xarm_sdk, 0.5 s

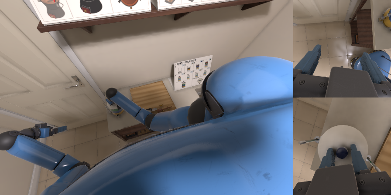R 571 16 169, 31 11 -95, 31 -95 -1, 40. L 502 394 278, 37 -20 -90, -48 -88 0, 94. Base. Camera 88 -33 935, 43 -25 -87, -49 -87 0
right.set_servo_cartesian([570.8, 16.3, 169.3, -179.4, -19.1, 18.0])
right.set_gripper_position(358)
left.set_servo_cartesian([502.2, 393.9, 278.1, 180.0, -25.2, -28.5])
left.set_gripper_position(850)
base.move(0.0, 0.0, 0.0)

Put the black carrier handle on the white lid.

right.set_servo_cartesian([528.8, 0.4, 213.5, -179.5, -19.0, 13.1])
right.set_gripper_position(702)
base.move(0.0, -0.1, 0.0)
